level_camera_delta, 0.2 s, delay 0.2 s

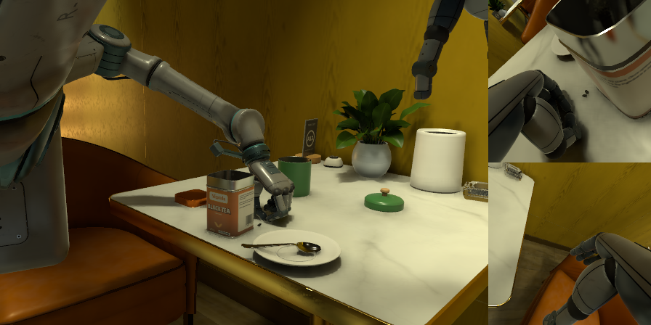R 233 10 445, 0 100 0, 95 0 30, 93, tips 15 -10 122, 21 103 119, 4 105 123, -13 105 119, -28 102 98. L 54 313 856, -5 100 -1, -70 -3 71, 0, tips 18 -38 103, 19 -57 103, 6 -36 87, -9 -32 78, -18 -32 70. Camera 1058, 0 21 98, 100 -2 0

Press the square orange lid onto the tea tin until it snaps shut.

R500500500t500500500 L500501500500500500501t500500500i499498502m500500501r500500500l500500501
